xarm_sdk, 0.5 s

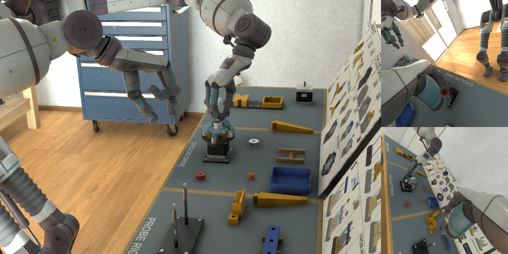R 616 -332 258, 32 -7 -95, 73 65 20, 11, tips 22 36 153, 23 81 155, 9 54 92. L 683 59 112, 0 -1 -100, 53 85 -1, 16, tips 22 -39 153, 34 -75 155, 8 -75 153. Base. Camera 951 -1467 691, -22 90 -37, 98 22 -4
right.set_servo_cartesian([616.0, -332.5, 258.4, 168.2, 14.8, 128.8])
right.set_gripper_position(81)
right.move_thumb(21.5, 35.6, 153.0)
right.move_index(23.0, 80.6, 155.2)
right.move_middle(8.7, 53.9, 92.4)
left.set_servo_cartesian([683.1, 59.2, 112.2, -179.5, 0.6, 147.7])
left.set_gripper_position(112)
left.move_thumb(22.4, -38.9, 152.7)
left.move_index(34.1, -74.8, 154.7)
left.move_middle(8.1, -75.2, 153.3)
base.move(0.0, 0.0, 0.0)

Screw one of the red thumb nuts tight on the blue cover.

right.set_servo_cartesian([615.6, -332.9, 258.4, 168.1, 14.7, 128.9])
right.set_gripper_position(84)
right.move_thumb(21.5, 34.9, 153.1)
right.move_index(22.8, 80.5, 155.2)
right.move_middle(7.9, 54.0, 92.7)
left.set_servo_cartesian([684.1, 59.1, 112.0, -180.2, 0.0, 84.6])
left.set_gripper_position(5)
left.move_thumb(23.0, -53.0, 148.6)
left.move_index(32.4, -67.0, 152.1)
left.move_middle(8.4, -69.8, 151.3)
